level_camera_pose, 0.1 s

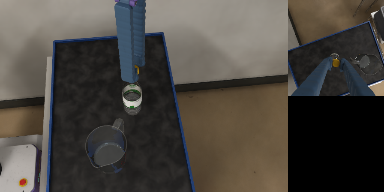R -17 660 472, 1 100 -1, -34 -1 -94, 29. Camera 1897, 2 87 50, 100 -2 0
R496665368501600499466499406029

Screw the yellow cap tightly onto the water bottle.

R494665372500600500468500405018
